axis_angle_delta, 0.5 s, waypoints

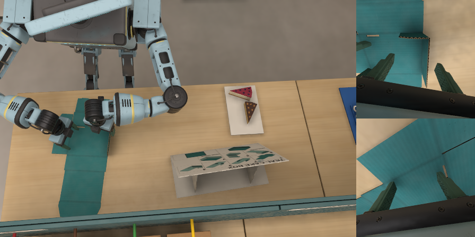R 485 -87 767, 1 19 -98, -96 26 4, 86. L 466 62 837, 1 -3 -100, 27 96 -3, 85. Base. Camera 904 338 2090, -37 4 -93, -2 100 5

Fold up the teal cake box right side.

right position: -0.2 -2.5 0.3; rotation: -0.09 0.17 -0.98 17.3; gripper: 11.0
left position: 1.0 -0.1 -0.1; rotation: -0.12 -0.06 -0.99 17.2
base: 0.0 0.0 0.0
